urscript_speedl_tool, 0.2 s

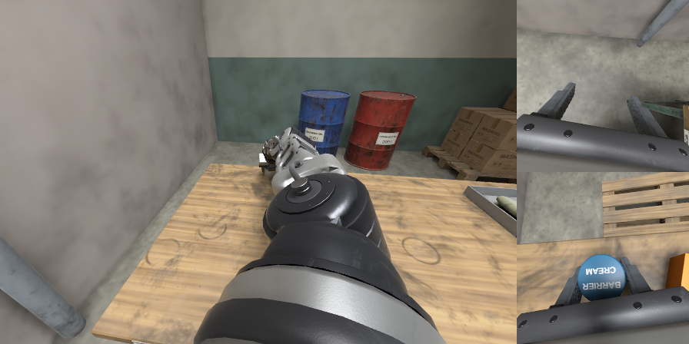R 56 477 800, -1 83 56, 100 0 2, 55. L -442 282 -193, -46 88 15, 32 0 95, 85. Base. Head -72 32. Camera 498, 0 52 85, 100 0 0

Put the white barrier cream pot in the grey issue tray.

speedl(in_tool([0.000, 0.000, 0.000, 0.00, 0.00, 0.00]), a=5) # right
rq_move(139) # right
speedl(in_tool([0.000, 0.000, 0.000, 0.00, 0.00, 0.00]), a=5) # left
rq_move(58) # left
set_base([0.000, 0.000, 0.00])
set_head([0.00, 0.00])
